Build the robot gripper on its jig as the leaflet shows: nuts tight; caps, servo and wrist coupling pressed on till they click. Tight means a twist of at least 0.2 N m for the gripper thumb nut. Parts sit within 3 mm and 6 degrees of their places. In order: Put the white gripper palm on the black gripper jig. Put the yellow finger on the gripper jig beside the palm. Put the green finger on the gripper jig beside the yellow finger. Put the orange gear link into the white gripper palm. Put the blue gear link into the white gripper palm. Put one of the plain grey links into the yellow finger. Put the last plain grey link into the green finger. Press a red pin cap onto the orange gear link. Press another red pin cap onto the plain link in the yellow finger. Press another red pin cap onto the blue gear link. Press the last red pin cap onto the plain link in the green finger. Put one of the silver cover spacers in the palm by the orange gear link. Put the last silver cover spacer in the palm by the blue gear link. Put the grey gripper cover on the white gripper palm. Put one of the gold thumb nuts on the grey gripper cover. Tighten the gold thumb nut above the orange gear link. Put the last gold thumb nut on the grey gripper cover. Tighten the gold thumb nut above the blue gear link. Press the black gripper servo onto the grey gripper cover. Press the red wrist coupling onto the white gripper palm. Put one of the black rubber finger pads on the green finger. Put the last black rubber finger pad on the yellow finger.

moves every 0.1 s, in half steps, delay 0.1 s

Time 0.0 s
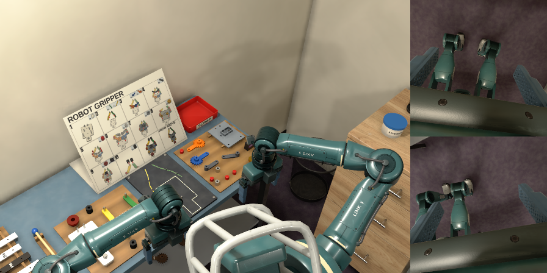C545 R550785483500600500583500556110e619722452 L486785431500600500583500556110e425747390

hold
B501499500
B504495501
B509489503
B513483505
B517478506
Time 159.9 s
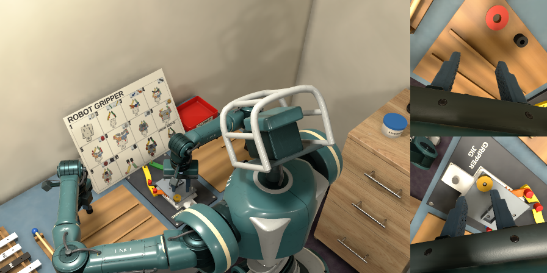C545 R493820514500600501400500496034e551776561 L415818483500600500530500595052e429764409

R583502568499444499500
R583504568500438500504
R584508566500434500500
R584508566500430497500
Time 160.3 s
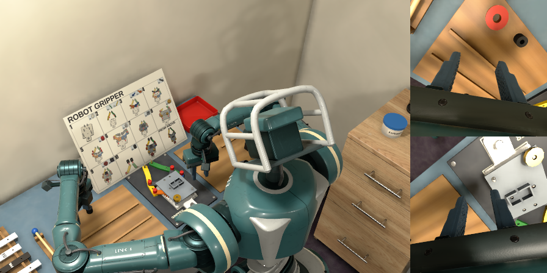C545 R510819528499600500409499458038e572773570 L415818483500600500530500595052e429764409

R584510566500428497500
R584510566500426500500
R586510565500424500500
R583508565500424500503
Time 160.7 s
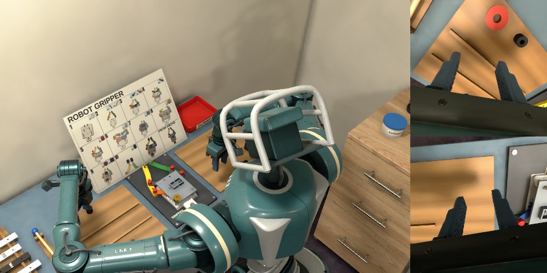C545 R528821542499600500442499419038e596772573 L415818483500600500530500595052e429764409

R581506566501426499500
R581506566501428499495
R583506565500430500500
R583506565500432500500
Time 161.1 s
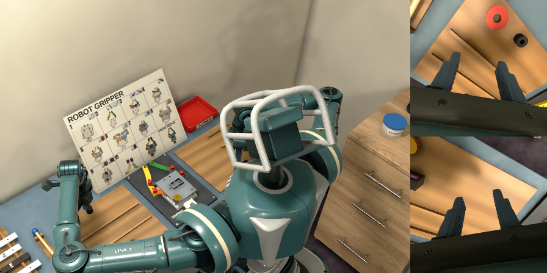C545 R545823556500600500491500400039e619768568 L415818483500600500530500595052e429764409

R586508565500436500500
R579522561501440499500
R566544553501446499500
R544554535501458499500
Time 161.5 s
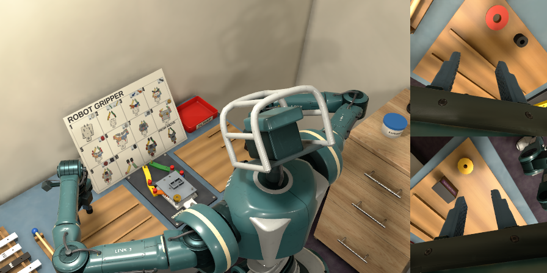C545 R562825569499600500537500407036e637764559 L415818483500600500530500595052e429764409

R521550516500474500504
R504534504500486500500
R499516501
R499504499500500500497
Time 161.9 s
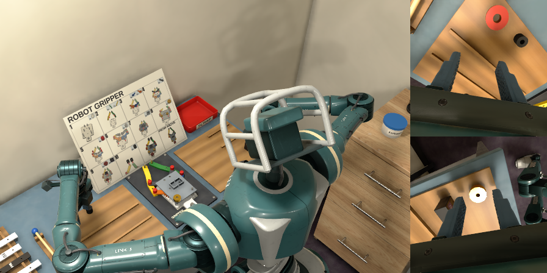C545 R568835574500600500556500417040e640764557 L415818483500600500530500595052e429764409

R499500499500500500500
hold
R500500500
hold
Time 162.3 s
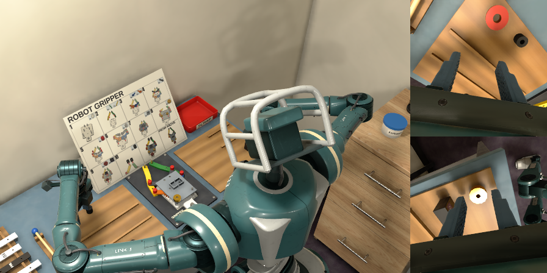C545 R568836574500600500557500418037e639764557 L415818483500600500530500595052e429764409

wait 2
Re498490504
hold
Re497488506
hold
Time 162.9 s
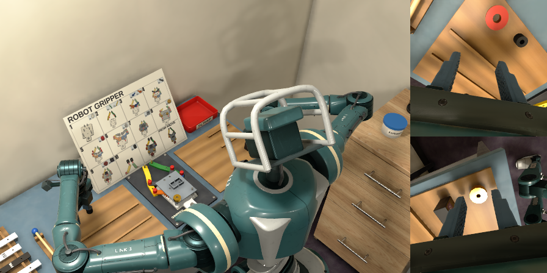C545 R568836574500600500557500418037e639763557 L415818483500600500530500595052e429763409

Re497488506
hold
Re497486503 Le499498499
hold
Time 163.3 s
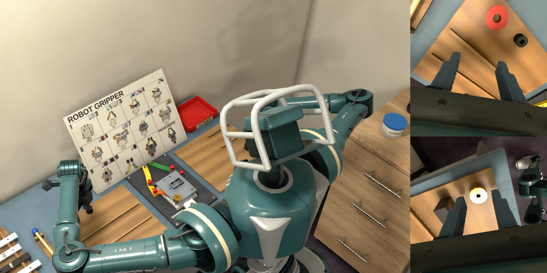C545 R568836574500600500557500418037e639761558 L415818483500600500530500595052e429763409

hold
hold
hold
R500500500500492500500
R500502500500482500500
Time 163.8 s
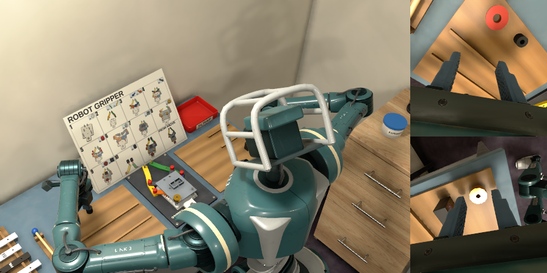C545 R568836574500600500557500418037e639760558 L415818483500600500530500595052e429763409

R500502500500472500500
R500502500500466500500
R500502500500464500500
R499502501500464500500
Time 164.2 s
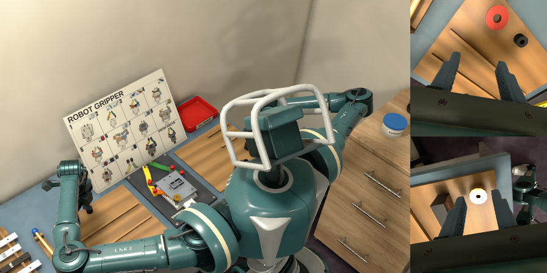C545 R568836574500600500571500429037e638760558 L415818483500600500530500595052e429763409

R499502501500462500500
R500502500500462500500
R501502501500464500500
R501502501500464500500
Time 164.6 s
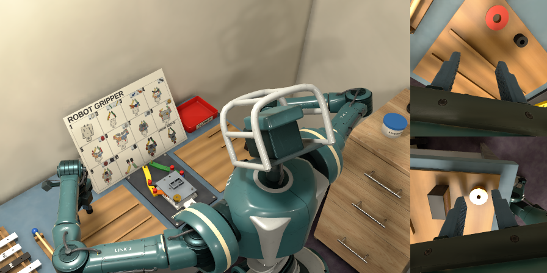C545 R568837574500600500587500451037e638760558 L415818483500600500530500595052e429763409

R501502501500464500500
R500502500500464500500
R500502500500464500500
R501502501500464500500
